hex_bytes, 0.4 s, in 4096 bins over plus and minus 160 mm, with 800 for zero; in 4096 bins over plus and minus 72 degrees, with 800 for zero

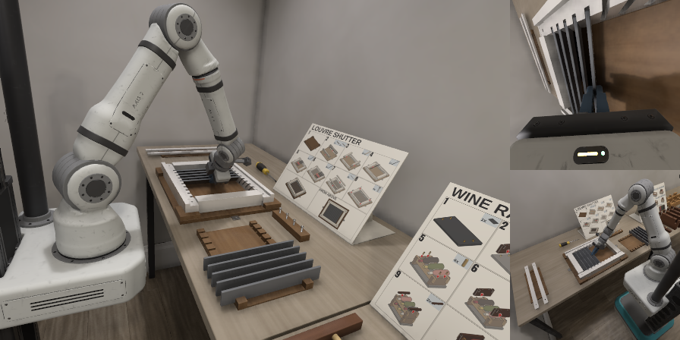R -123 402 1041, -32 71 63, 32 70 -63, 5. Base. Camera 445, 3 32 95, 100 -9 0

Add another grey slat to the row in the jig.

8008008008037FE80BDAD800800800
